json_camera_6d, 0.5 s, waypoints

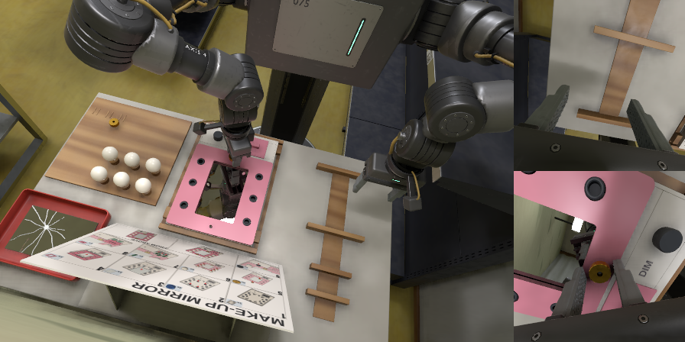R -63 -41 840, -10 47 88, -33 -85 41, 36. L 278 49 730, -10 47 88, -97 -25 3, 74. Base. Camera 767, 10 -47 -88
{"right": {"position": [-0.063, -0.041, 0.840], "rotation": [-0.937, 0.250, -0.245, -0.334, -0.847, 0.413], "gripper": 0.036}, "left": {"position": [0.278, 0.049, 0.730], "rotation": [-0.233, 0.846, -0.480, -0.968, -0.250, 0.029], "gripper": 0.074}, "base": [0.000, 0.000, 0.000]}

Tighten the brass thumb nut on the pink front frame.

{"right": {"position": [-0.063, -0.041, 0.839], "rotation": [-0.195, 0.854, -0.483, -0.975, -0.220, 0.004], "gripper": 0.036}, "left": {"position": [0.278, 0.049, 0.730], "rotation": [-0.233, 0.846, -0.479, -0.968, -0.250, 0.029], "gripper": 0.074}, "base": [0.000, 0.000, 0.000]}
